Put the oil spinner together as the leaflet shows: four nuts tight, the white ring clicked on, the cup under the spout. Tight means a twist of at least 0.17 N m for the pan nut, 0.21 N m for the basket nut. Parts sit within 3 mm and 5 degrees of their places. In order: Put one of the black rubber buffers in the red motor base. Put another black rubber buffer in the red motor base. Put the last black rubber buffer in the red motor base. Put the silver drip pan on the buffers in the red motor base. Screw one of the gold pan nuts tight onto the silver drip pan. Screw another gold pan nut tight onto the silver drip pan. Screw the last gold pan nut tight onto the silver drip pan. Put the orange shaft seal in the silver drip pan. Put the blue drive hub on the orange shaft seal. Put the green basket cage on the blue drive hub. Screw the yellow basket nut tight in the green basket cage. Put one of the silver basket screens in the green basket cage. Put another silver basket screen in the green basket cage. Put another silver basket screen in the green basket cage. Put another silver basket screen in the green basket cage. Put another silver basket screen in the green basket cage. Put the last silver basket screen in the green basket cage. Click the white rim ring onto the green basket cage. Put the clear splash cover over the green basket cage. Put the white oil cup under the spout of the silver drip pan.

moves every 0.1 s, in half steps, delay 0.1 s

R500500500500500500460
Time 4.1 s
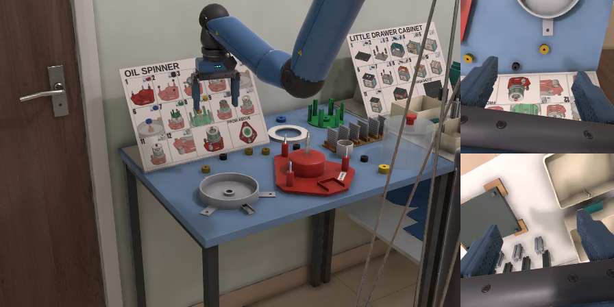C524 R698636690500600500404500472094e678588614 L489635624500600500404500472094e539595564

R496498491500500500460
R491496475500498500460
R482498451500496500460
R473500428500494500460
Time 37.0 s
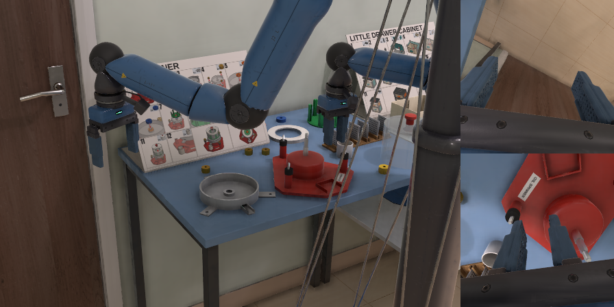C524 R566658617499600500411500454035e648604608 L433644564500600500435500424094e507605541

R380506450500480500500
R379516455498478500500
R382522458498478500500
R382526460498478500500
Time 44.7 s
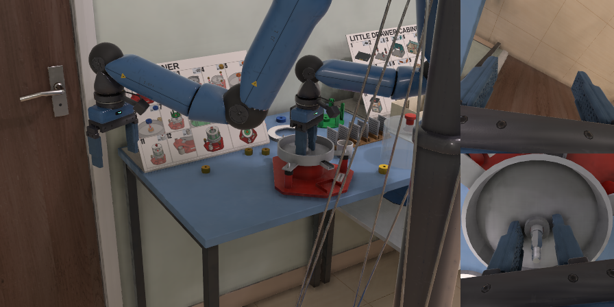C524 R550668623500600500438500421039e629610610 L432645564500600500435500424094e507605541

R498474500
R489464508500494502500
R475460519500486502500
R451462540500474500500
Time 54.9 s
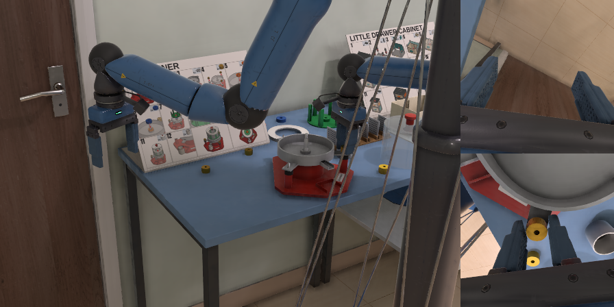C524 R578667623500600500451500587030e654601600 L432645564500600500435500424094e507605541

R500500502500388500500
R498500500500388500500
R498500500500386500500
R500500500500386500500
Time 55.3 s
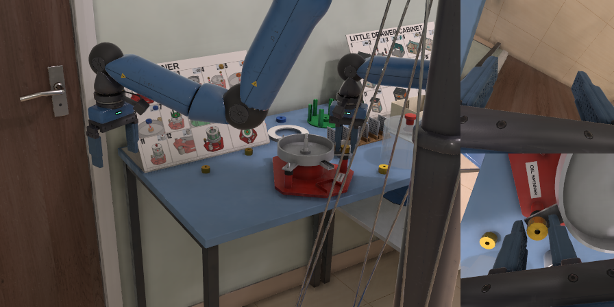C524 R578667623500600500402500520030e654601600 L432645564500600500435500424094e507605541

R500498500500388500500
R500498500500388500500
R498500500500388500500
R498500500500386500500
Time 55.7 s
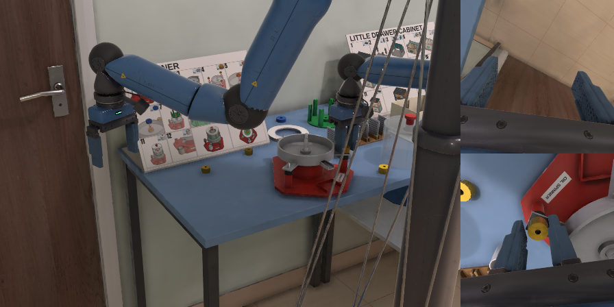C524 R578667623500600500428500431030e654601600 L432645564500600500435500424094e507605541

R500500500500388500500
R500498498500388500500
R500498498500388500500
R500500500500388500500
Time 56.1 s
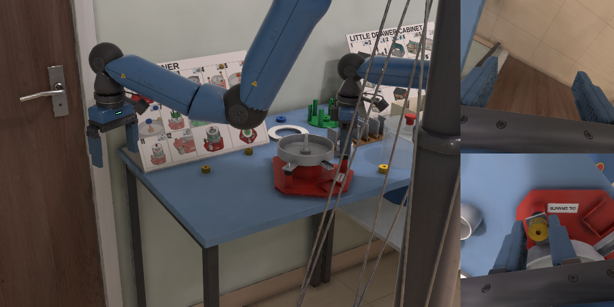C524 R577667623500600500495500400030e654601599 L432645564500600500435500424094e507605541

R500500500500388500500
R500500500500388500500
R502500500500386500500
R502500500500386500500
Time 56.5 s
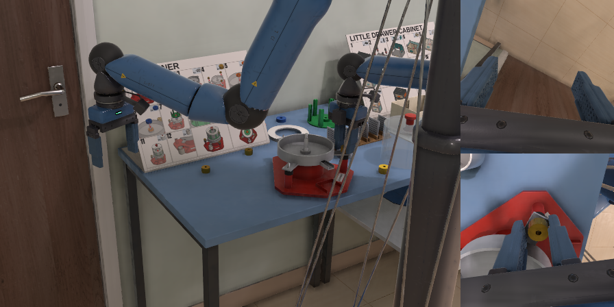C524 R577667623500600499572500430030e653601599 L432645564500600500435500424094e507605541

R502498500500388500500
R500498500500388500500
R500500500500396500470
R500500500500434500500
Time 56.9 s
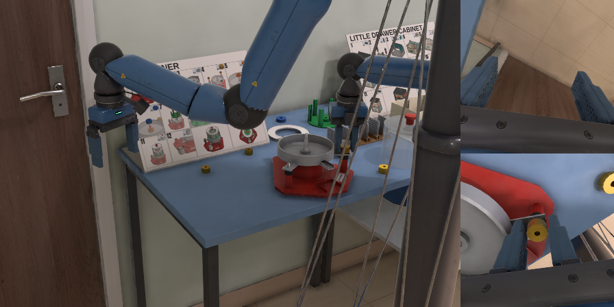C524 R578667623500600499600500509030e653601599 L432645564500600500435500424094e507605541

hold
hold
R502500500500500502500
hold
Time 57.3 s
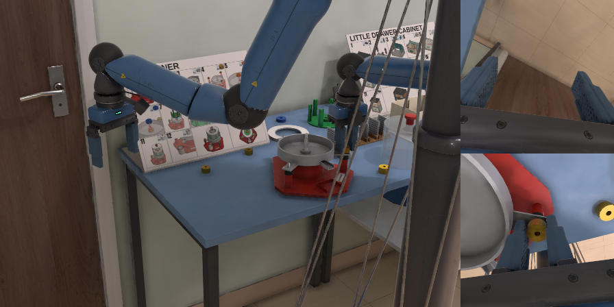C524 R578667623501600499593500537024e653601599 L432645564500600500435500424094e507605541

hold
hold
R502500500500548500500
R502500500500596500500
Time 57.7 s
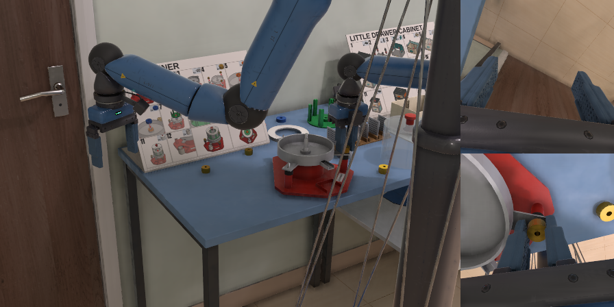C524 R578667623500600500594500533023e654601599 L432645564500600500435500424094e507605541

R500500500500610500500
R500500500500612500500
R500500500500612500500
R500500500500614500500
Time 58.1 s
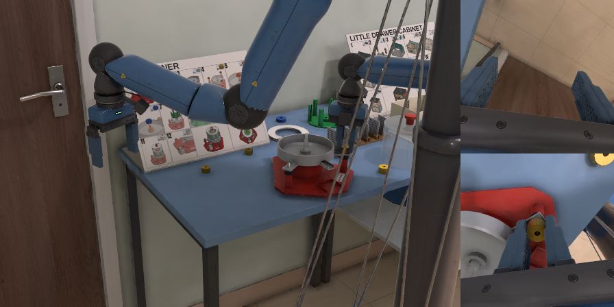C524 R578667623500600500588500452023e654600599 L432645564500600500435500424094e507605541

R500500500500614500500
R500500500500612500500
R500500500500612500500
R500500500500614500500
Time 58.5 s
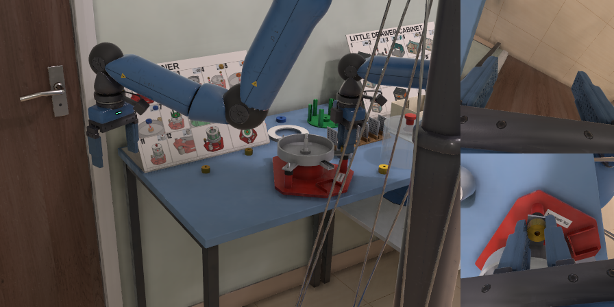C524 R578667623500600500521500402023e654600600 L432645564500600500435500424094e507605541

R498500502500614500500
R498500502500612500500
R498500502500612502500
R500500502500614502500
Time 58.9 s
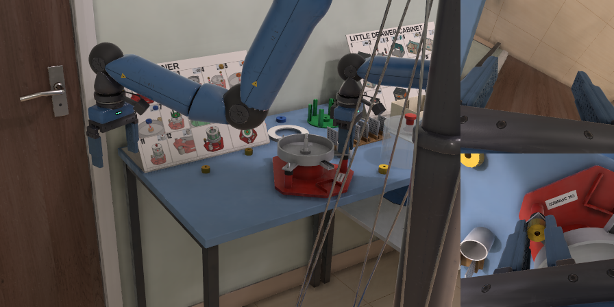C524 R578667623500600500440500420023e654601600 L433644564500600500435500424094e507605541

R500500502500614500500
R500500502500614500500
R500500502502612500500
R500500502502612500500
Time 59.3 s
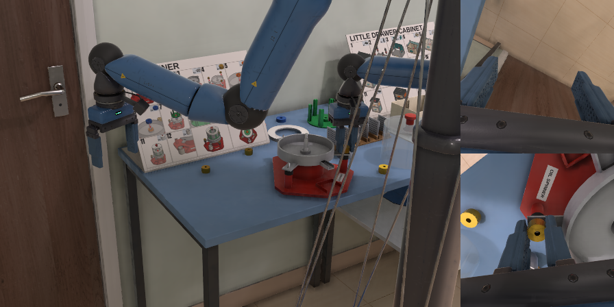C524 R578667623500600500400500494023e654601600 L432645564500600500435500424094e507605541

R500500502500614500500
R500500502500614500500
R500500502502614500500
R500500502502612500500
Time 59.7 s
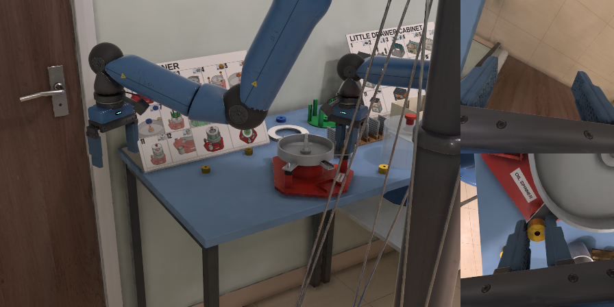C524 R578667623501600500430500572023e654601600 L432645564500600500435500424094e507605541

R502500502500612500500
R502500502500606500514
R502500502500564500507
R502500502500522500500
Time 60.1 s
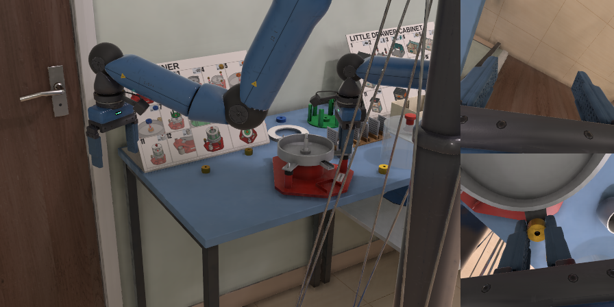C524 R577667623500600500504500600023e653601600 L432645564500600500435500424094e507605541

hold
hold
hold
hold
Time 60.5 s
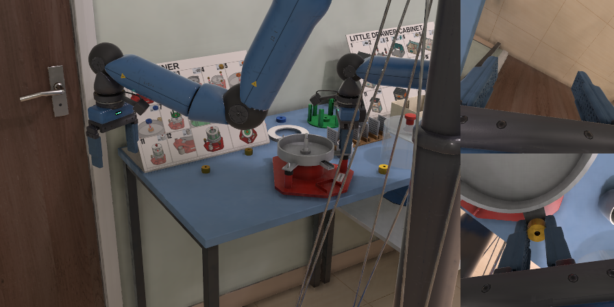C524 R578667623500600500506500600023e653601600 L432645564500600500435500424094e507605541

hold
hold
hold
hold
hold
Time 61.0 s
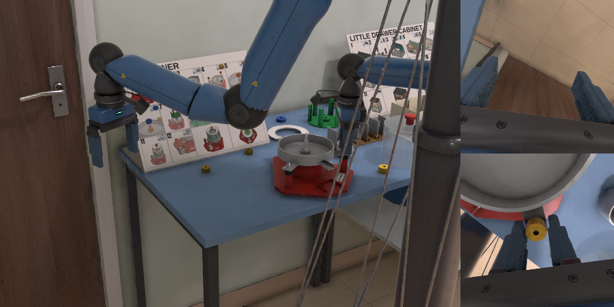C524 R578667623500600500506500600030e654601600 L432645564500600500435500424094e507605541

R500500500500452500500
R500500500500404500500
R500500500500390500500
R500500500500388500500
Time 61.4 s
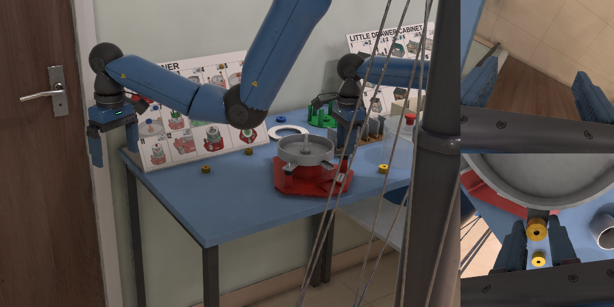C524 R578667623501600500461500592030e654601600 L432645564500600500435500424094e507605541

R500498500500386500500
R500498500500388500500
R500500500500388500500
R500500500500388500500
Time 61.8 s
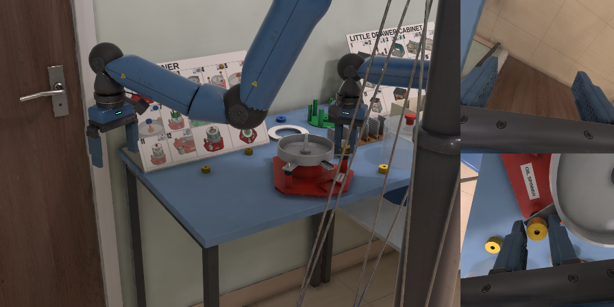C524 R578667623500600500405500531030e654601600 L432645564500600500435500424094e507605541

R500500500500388500500
R500498500500388500500
R500498500500386500500
R500500500500386500500
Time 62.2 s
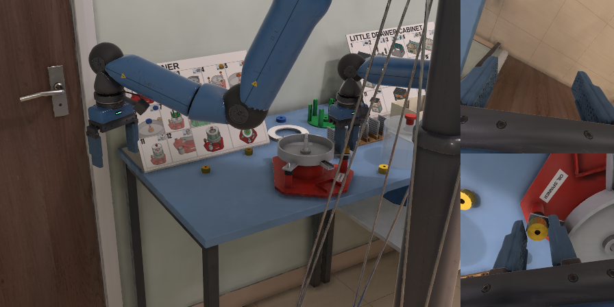C524 R578667623500600501415500448030e654601600 L432645564500600500435500424094e507605541

R500500500500388500500
R500500500500388500500
R500500500500388500500
R500500500500386500500
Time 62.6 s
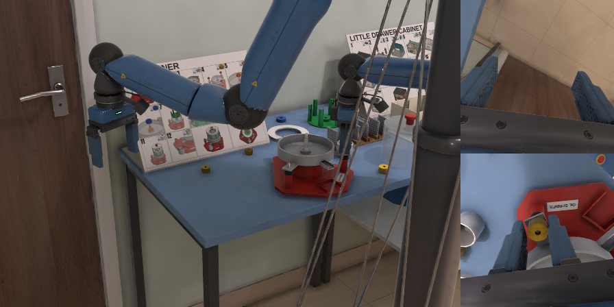C524 R578667623499600500484500401030e654600600 L432645564500600500435500424094e507605541

R500498500500388500500
R500498500500388500500
R500500500500386500500
R500500500502386500500
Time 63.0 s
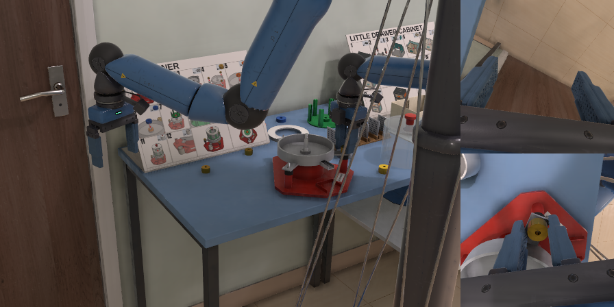C524 R578667623500600499564500423030e654600599 L432645564500600500435500424094e507605541

R500498500502388500500
R500498500500388500500
R500500500500388500500
R502500500500396500471
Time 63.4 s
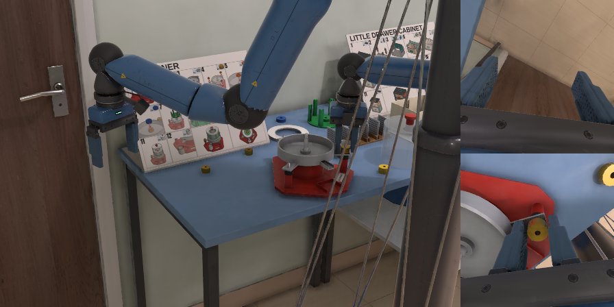C524 R578667623500600500600500498030e654601600 L432645564500600500435500424094e507605541

R502500500500434500500
hold
hold
hold
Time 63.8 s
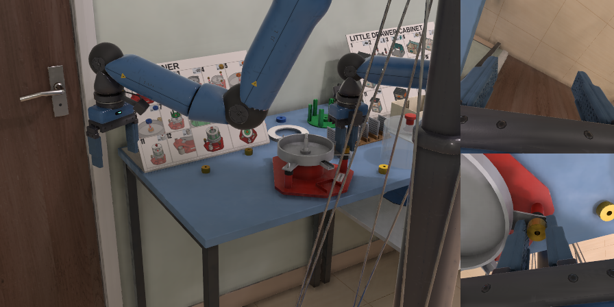C524 R578667623500600500593500537024e654601600 L432645564500600500435500424094e507605541

hold
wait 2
R500500500500546500500
R500500500500594500500
R500500500500612500500
